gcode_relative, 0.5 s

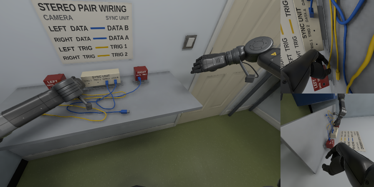R 528 -439 132, 71 0 -71, 0 100 0, 10, tips 15 29 124, 15 64 125, 6 43 74, -10 40 66, -22 39 60. L 637 229 25, 41 69 -60, -86 51 0, 0, tips 13 -37 124, 16 -59 125, 6 -44 68, -10 -40 61, -21 -40 55. Base. Camera 129 -23 395, 73 -20 -66, -24 -97 2

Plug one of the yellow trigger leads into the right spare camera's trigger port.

T1 G91 G1 X0.0 Y0.0 Z0.0 A0.0 B0.0 C0.0 S9.8
T2 G91 G1 X-1.2 Y-1.9 Z9.0 A0.1 B-0.1 C-0.1 S0.0
T2 M100 (thumb) -0.4 6.6 2.6
T2 M100 (index) -0.8 -7.6 3.8
T2 M100 (middle) 0.1 -1.1 -3.8
T2 M100 (ring) 0.2 -1.2 -2.6
T2 M100 (little) -1.1 -1.0 -3.2
